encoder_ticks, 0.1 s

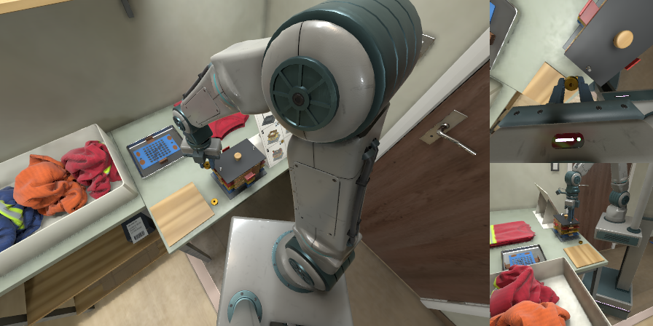R joints -46 15 6 120 -2 45 53, 313 319 171, 0 0 -100, 0 -100 0, 25. Torso joints 505. Base. Head 6 57. Camera -7 157 702, 54 5 -84, 10 -100 0
1526,2213,2120,3417,2027,2563,2654,25,505,0,0,2048,2113,2700

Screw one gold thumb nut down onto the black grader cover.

1558,2210,2136,3422,2022,2562,2528,1,505,0,0,2048,2112,2700
